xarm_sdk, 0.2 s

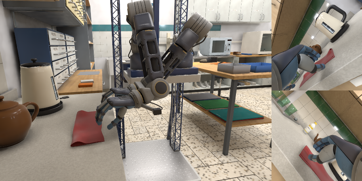R 760 -378 52, 14 -60 -79, 20 -76 61, 25, tips 13 21 105, 18 58 106, 3 58 106, -11 58 102. L 539 -367 37, 12 -65 -75, -15 74 -66, 24, tips 12 -21 105, 18 -58 105, 3 -57 105, -11 -58 102. Camera 1283 -373 293, -95 18 -25, 19 98 -2
right.set_servo_cartesian([760.3, -377.7, 51.7, 142.3, 0.7, 14.2])
right.set_gripper_position(259)
right.move_thumb(12.6, 20.8, 104.6)
right.move_index(17.8, 57.9, 105.6)
right.move_middle(3.4, 58.1, 105.7)
right.move_ring(-10.5, 58.3, 102.3)
left.set_servo_cartesian([539.2, -366.9, 37.2, -138.6, -0.2, -169.0])
left.set_gripper_position(251)
left.move_thumb(12.3, -21.2, 104.5)
left.move_index(17.6, -57.7, 105.0)
left.move_middle(3.0, -57.5, 105.3)
left.move_ring(-10.5, -58.0, 102.4)

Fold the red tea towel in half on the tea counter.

right.set_servo_cartesian([752.9, -381.7, 69.4, 150.1, 2.5, 13.9])
right.set_gripper_position(685)
right.move_thumb(12.6, -5.2, 104.6)
right.move_index(17.9, 83.9, 105.6)
right.move_middle(3.4, 83.0, 105.7)
right.move_ring(-10.5, 84.3, 102.3)
left.set_servo_cartesian([539.8, -317.3, 44.6, -142.7, -0.8, -164.5])
left.set_gripper_position(258)
left.move_thumb(12.3, -20.6, 104.6)
left.move_index(17.6, -58.3, 104.8)
left.move_middle(3.0, -57.7, 105.3)
left.move_ring(-10.5, -58.4, 102.4)
